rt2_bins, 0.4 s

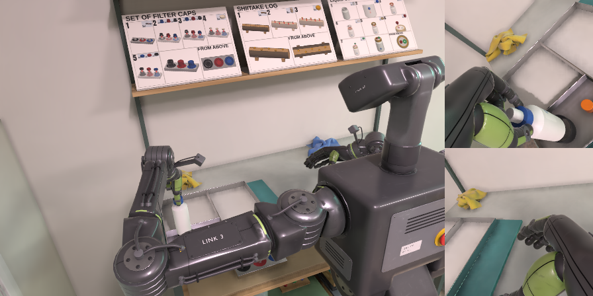R 432 -88 163, -1 79 -61, 100 1 0, 83, tips 15 -3 124, 21 95 125, 4 96 125, -12 97 121, -27 95 107. L 401 433 197, 0 0 -100, -98 21 0, 13, tips 15 -28 124, 15 -66 125, 6 -45 63, -10 -43 56, -22 -42 51. Base. Camera -378 480 699, 88 -23 -41, -29 -95 -9

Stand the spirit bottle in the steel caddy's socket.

0 128 128 128 128 128 128 34 128 128 128 128 128 128 128 128 128 128 128 128 128 128 128 129 127 126 128 128 128 255 128 128 128 128 128 128 128 128 128 128 128 128 128 128 128 128 128 128
